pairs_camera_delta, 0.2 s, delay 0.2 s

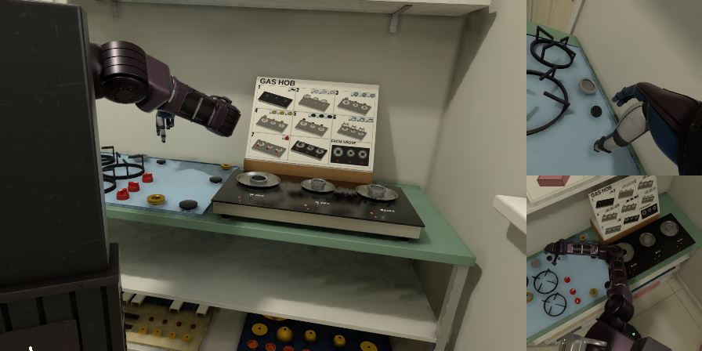R -364 -141 1210, -9 92 38, -39 -38 84, 71, tips 13 -2 104, 20 81 105, 5 81 105, -8 34 55, -18 33 50. Base. Camera 417, 6 -94 -33

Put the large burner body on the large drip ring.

position x=-80 y=-1 z=+63 rotation rx=-1.9 ry=-0.3 rz=-1.5 index index_x=+0 index_y=+0 index_z=+0 middle middle_x=+0 middle_y=+0 middle_z=+0 ring ring_x=+0 ring_y=+0 ring_z=+0 little little_x=+0 little_y=+0 little_z=+0 | base forward=+0 left=+0 turn_left=+0.0
